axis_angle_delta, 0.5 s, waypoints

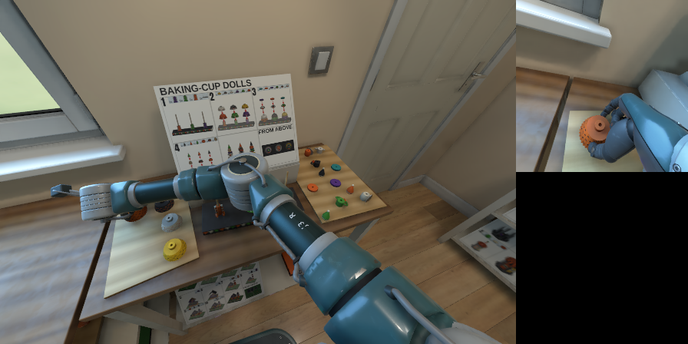R 564 299 795, 9 32 -94, 96 -28 0, 34, tips 15 12 124, 15 79 125, 6 44 67, -10 40 60, -21 40 54. Base. Head -14 43. Camera 134 -20 1279, 71 -18 -69, -25 -97 0

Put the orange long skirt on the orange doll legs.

position: -0.2 -0.2 4.3; rotation: -0.01 0.07 -1.00 1.6; gripper: 1.9; thumb: 0.0 0.6 0.0; index: 0.0 -0.6 -0.1; middle: 0.0 0.1 -0.1; ring: 0.0 0.1 -0.1; little: 0.0 0.0 0.0
base: 0.0 0.0 0.0
